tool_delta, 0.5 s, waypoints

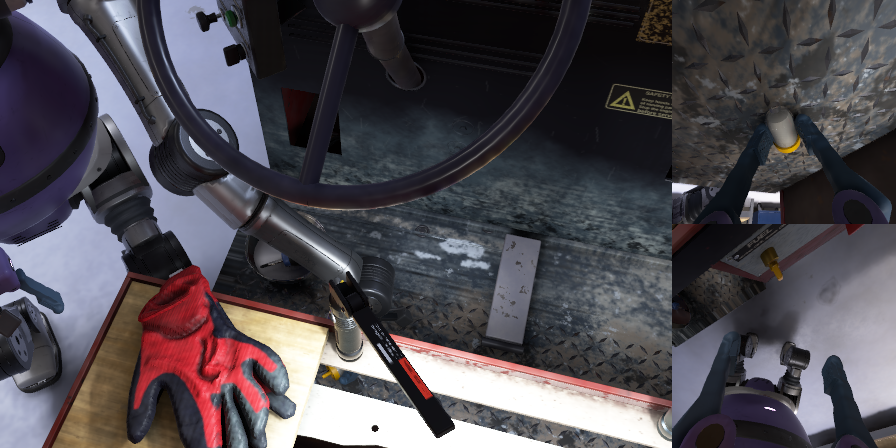R -458 858 429, 0 100 0, -88 0 -48, 100. L -58 1194 504, -25 95 -17, 55 0 -83, 30. Camera 1217, -5 84 55, 100 5 0

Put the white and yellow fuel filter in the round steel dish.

R500500500 L488489456500500500470
